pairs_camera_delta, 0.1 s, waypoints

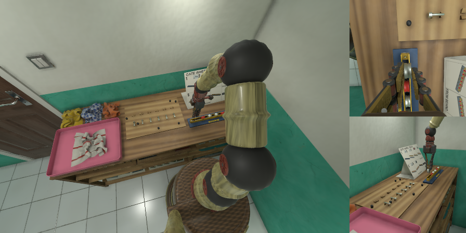R 146 -21 957, -1 52 85, -24 -83 50, 16. Base. Camera 932, 0 -52 -85

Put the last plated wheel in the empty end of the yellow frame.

position x=+21 y=+11 z=+17 rotation rx=-0.3 ry=+0.5 rz=+0.1 grip=-8 | base forward=+0 left=-1 turn_left=+0.0
